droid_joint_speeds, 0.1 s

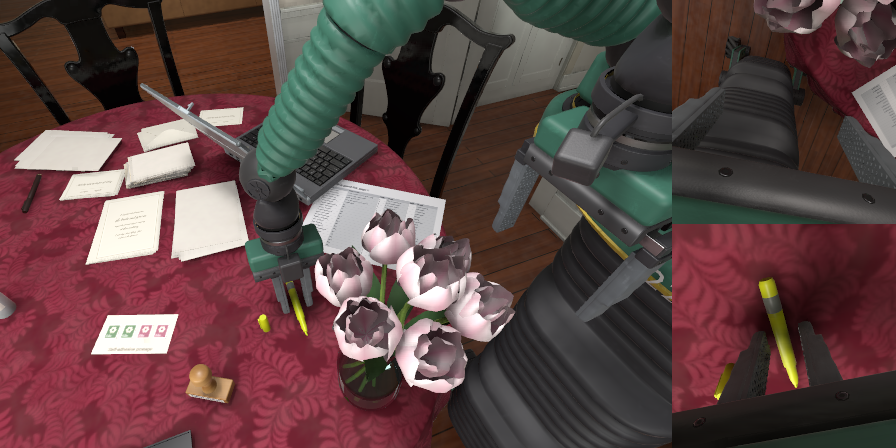R joints 6 61 -10 88 29 36 58, 532 -272 16, 1 14 -99, -100 7 0, 30. L joints -26 11 23 118 -5 52 51, 307 -60 272, 0 0 -100, 0 -100 0, 110. Torso joints 660. Camera 590 65 590, -25 -61 -75, -92 40 -2

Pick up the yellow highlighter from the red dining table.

[0.00, 0.00, 0.00, 0.00, 0.00, 0.00, 0.00, 0.73, 0.00, 0.00, 0.00, 0.00, 0.00, 0.00, 0.00, 0.00, 0.000]
